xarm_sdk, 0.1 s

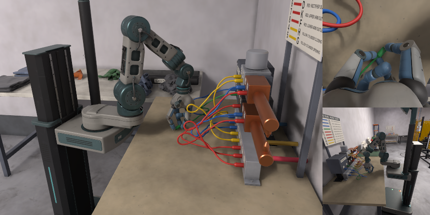R 401 181 23, -2 -3 -100, -75 66 -1, 3, tips 0 -11 158, 44 0 157, 0 11 157, 23 0 98. Base. Camera 758 -962 601, -35 86 -38, 93 36 -2
arm.set_servo_cartesian([400.7, 180.8, 22.9, -179.7, -2.3, -131.7])
arm.set_gripper_position(16)
arm.move_thumb(0.0, -10.7, 158.3)
arm.move_index(44.5, 0.0, 156.5)
arm.move_middle(0.0, 11.4, 157.1)
arm.move_ring(23.4, 0.0, 98.2)
base.move(0.0, 0.0, 0.0)

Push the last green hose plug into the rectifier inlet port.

arm.set_servo_cartesian([400.9, 181.2, 21.5, -179.7, -1.9, -131.7])
arm.set_gripper_position(0)
arm.move_thumb(0.0, 0.6, 150.9)
arm.move_index(43.5, 0.0, 157.8)
arm.move_middle(0.0, -3.0, 149.2)
arm.move_ring(23.5, 0.0, 99.0)
base.move(-0.1, 0.0, 0.0)
